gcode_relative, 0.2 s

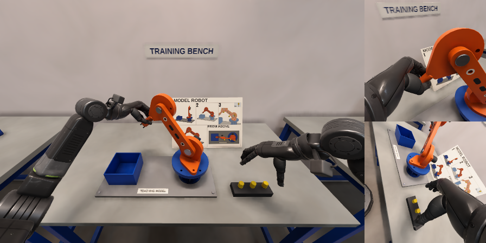R 401 -262 991, 0 0 -100, 71 70 0, 96, tips 15 -12 123, 21 106 124, 4 106 125, -13 107 122, -28 104 102. L 613 137 1061, 14 -60 -79, -94 16 -29, 15, tips 15 -34 124, 21 -62 125, 5 -66 124, -12 -72 122, -29 -61 109. Base. Head 0 29. Camera 119 -2 1369, 84 0 -54, 0 -100 0

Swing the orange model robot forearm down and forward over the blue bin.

T2 G91 G1 X-10.1 Y12.6 Z-8.2 A-0.7 B0.0 C4.1 S0.0
